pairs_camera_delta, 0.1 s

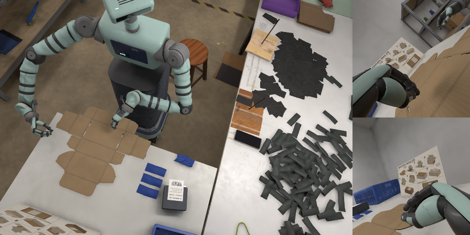R -662 73 1168, 90 37 24, -12 72 -68, 3, tips 13 32 104, 18 47 105, 4 48 106. L -348 50 1258, -38 72 58, 44 -41 80, 0, tips 11 -44 100, 18 -41 102, 3 -44 103. Base. Camera 1992, 10 -41 -91

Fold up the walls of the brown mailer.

R: position x=+0 y=+0 z=+0 grip=+1 thumb thumb_x=+0 thumb_y=-1 thumb_z=+0 index index_x=+0 index_y=+0 index_z=+0 middle middle_x=+0 middle_y=+0 middle_z=+0 | L: position x=-8 y=-2 z=+7 grip=+7 thumb thumb_x=+1 thumb_y=+15 thumb_z=+5 index index_x=+0 index_y=-7 index_z=+2 middle middle_x=+0 middle_y=-5 middle_z=+2 | base forward=+0 left=+0 turn_left=+0.0
